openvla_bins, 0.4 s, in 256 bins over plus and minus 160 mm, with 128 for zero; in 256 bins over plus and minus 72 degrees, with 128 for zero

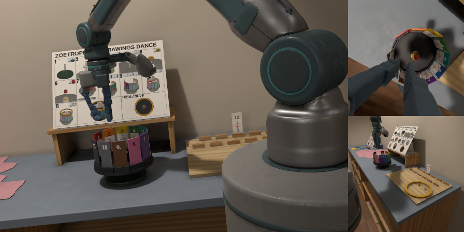R -204 5 1199, 11 97 24, 95 -17 25, 15. Base. Camera 1213, -11 -97 -23

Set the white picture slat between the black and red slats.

203 117 176 133 168 137 42 128 128 128
